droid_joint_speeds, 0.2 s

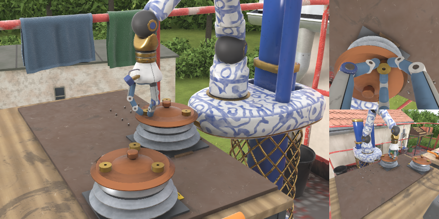R joints -34 19 -22 112 10 50 95, 452 113 933, 0 1 -100, 3 -100 -1, 20, tips 0 -18 146, 15 7 146, -18 9 147. Torso joints 494. Base. Camera 955 1092 1361, -46 -81 -36, -87 50 0

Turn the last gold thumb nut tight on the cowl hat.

[-0.35, 0.06, -0.41, 0.00, 0.16, 0.03, 2.09, 0.96, 0.000, 0.000, 0.000, 0.000, 0.000, 0.000, 0.000, 0.000, 0.000, 0.000, 0.000, 0.000, 0.00]
